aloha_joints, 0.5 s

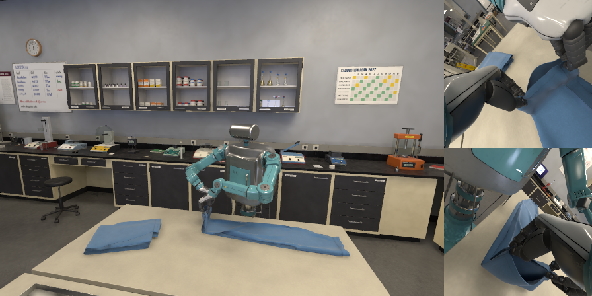R joints 58 34 -64 101 -81 77 116, 364 -62 127, -6 10 -99, -51 85 12, 0, tips 11 37 124, 21 46 124, 4 48 126. L joints 69 26 -77 100 56 -63 20, 471 9 128, -3 6 -100, -59 80 7, 0, tips 16 -37 125, 21 -53 126, 6 -50 127. Torso joints 340. Base. Camera 1293 959 778, -70 -69 -18, -70 71 1
[1.209, 0.446, -1.346, 1.754, 0.973, -1.108, 0.341, 0.00, 0.016, -0.037, 0.125, 0.021, -0.053, 0.126, 0.006, -0.050, 0.127, 1.012, 0.587, -1.123, 1.763, -1.414, 1.346, 2.017, 0.00, 0.011, 0.037, 0.124, 0.021, 0.046, 0.124, 0.004, 0.048, 0.126, 0.340, 0.000, 0.000, 0.000]

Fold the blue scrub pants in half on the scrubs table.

[1.176, 0.624, -1.307, 1.970, 0.972, -1.099, 0.373, 0.00, 0.019, -0.069, 0.111, 0.019, -0.032, 0.116, 0.005, -0.037, 0.120, 1.052, 0.512, -1.170, 1.877, -1.506, 1.324, 2.221, 0.00, 0.018, 0.065, 0.112, 0.019, 0.032, 0.116, 0.005, 0.036, 0.120, 0.340, 0.000, 0.000, 0.000]
